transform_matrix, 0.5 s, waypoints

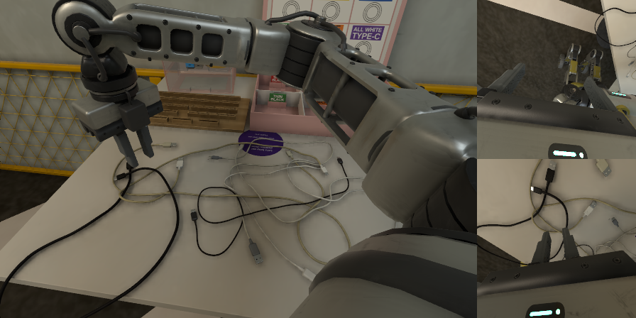R 459 -116 92, 1 0 -100, 21 -98 0, 22. L 233 330 412, 0 0 -100, 0 -100 0, 110. Base. Head -40 42. Camera 104 -54 363, 57 -48 -67, -64 -77 0
right matrix: 0.978 0.207 0.009 0.459 0.207 -0.978 0.001 -0.116 0.009 0.001 -1.000 0.092; gripper: 0.022
left matrix: 1.000 0.002 0.003 0.233 0.002 -1.000 -0.003 0.330 0.003 0.003 -1.000 0.412; gripper: 0.110
base: 0.000 0.000 0.000
head: -0.696 0.733

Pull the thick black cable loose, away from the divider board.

right matrix: 0.997 -0.073 0.000 0.461 -0.073 -0.997 0.000 -0.143 0.000 0.000 -1.000 0.047
left matrix: 1.000 0.001 0.002 0.234 0.001 -1.000 -0.002 0.330 0.002 0.002 -1.000 0.412
